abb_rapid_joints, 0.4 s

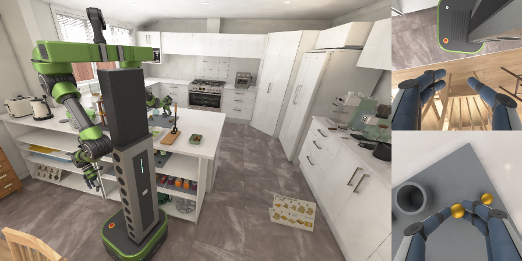R joints 75 38 49 37 -64 94, 306 -866 966, -1 -26 -96, -100 7 0, 16, tips 0 -17 144, 12 17 146, -12 15 146. L joints -4 -51 116 3 -105 4, 36 218 841, 0 0 -100, -100 0 0, 40, tips 0 29 145, 12 -28 146, -12 -28 146. Torso joints 767. Base. Camera -915 584 1675, 44 -78 -44, -86 -51 4
T_ROB_R: MoveAbsJ [74.7,38.0,49.4,37.1,-63.8,94.0], vmax, fine, tool0;
T_ROB_R: g_MoveTo 16.2;
T_ROB_R: Set_thumb [0.0,-17.0,143.9];
T_ROB_R: Set_index [11.5,17.1,146.0];
T_ROB_R: Set_middle [-11.5,15.5,146.5];
T_ROB_L: MoveAbsJ [-4.2,-50.8,115.7,2.8,-104.9,4.1], vmax, fine, tool0;
T_ROB_L: g_MoveTo 39.6;
T_ROB_L: Set_thumb [0.0,28.8,145.0];
T_ROB_L: Set_index [11.5,-27.9,146.4];
T_ROB_L: Set_middle [-11.5,-27.9,146.4];
Set_torso [766.9];
Set_base [0.0,0.0,0.0];

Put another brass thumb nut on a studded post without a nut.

T_ROB_R: MoveAbsJ [72.7,29.7,68.3,34.8,-73.9,99.5], vmax, fine, tool0;
T_ROB_R: g_MoveTo 1.2;
T_ROB_R: Set_thumb [0.0,10.6,129.3];
T_ROB_R: Set_index [11.5,-5.8,136.0];
T_ROB_R: Set_middle [-11.5,-9.3,134.5];
T_ROB_L: MoveAbsJ [-3.5,-50.8,115.7,2.3,-104.9,3.4], vmax, fine, tool0;
T_ROB_L: g_MoveTo 39.9;
T_ROB_L: Set_thumb [0.0,29.1,145.1];
T_ROB_L: Set_index [11.5,-27.3,146.5];
T_ROB_L: Set_middle [-11.5,-27.3,146.5];
Set_base [0.1,0.0,0.0];
